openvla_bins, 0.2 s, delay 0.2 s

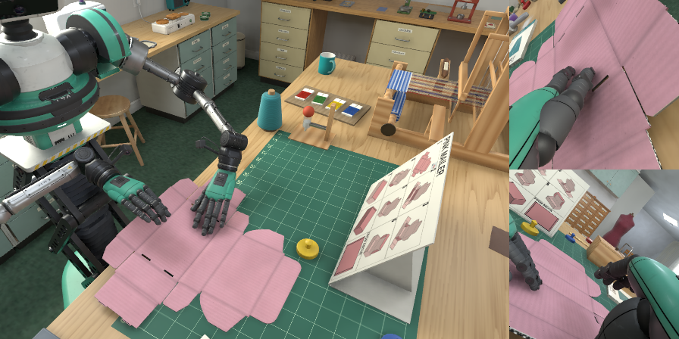R -264 119 865, 45 83 32, 72 -13 -68, 96, tips 13 -15 122, 21 106 124, 4 106 125, -13 107 122, -28 104 102. L -117 126 1009, -3 79 62, 36 -57 74, 34, tips 55 -104 74, 28 -149 89, -3 -156 98, -17 -145 97, -40 -121 88. Base. Camera 1615, 3 -77 -64

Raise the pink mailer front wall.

128 128 128 128 128 129 236 128 129 128 128 128 128 128 128 128 128 128 128 128 128 128 128 128 128 128 128 128 46 128 128 128 128 129 130 130 130 129 128 128 128 128 126 126 128 128 128
